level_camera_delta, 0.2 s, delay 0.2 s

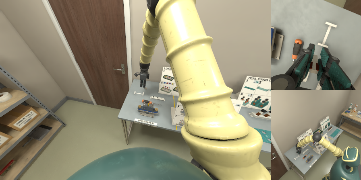R 76 574 690, 0 100 2, 20 -2 98, 17. Camera 749, 0 68 73, 100 0 0

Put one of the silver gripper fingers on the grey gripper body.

R518470400499504500483
